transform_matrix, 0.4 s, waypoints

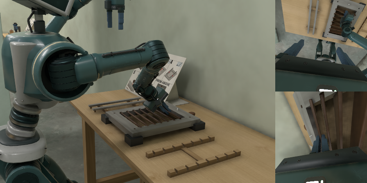R 585 0 854, 70 0 -72, -72 0 -70, 6. L 404 189 1242, 0 0 -100, 0 -100 0, 110. Base. Camera -176 -1083 1344, 46 84 -29, 88 -48 1
right matrix: 0.000 -0.717 0.697 0.585 -1.000 -0.001 -0.001 0.000 0.001 -0.697 -0.717 0.854; gripper: 0.006
left matrix: 1.000 0.000 -0.001 0.404 0.000 -1.000 -0.001 0.189 -0.001 0.001 -1.000 1.242; gripper: 0.110
base: 0.000 0.000 0.000

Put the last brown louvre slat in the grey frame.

right matrix: 0.000 -0.717 0.697 0.585 -1.000 -0.001 -0.001 0.000 0.001 -0.697 -0.717 0.853; gripper: 0.021
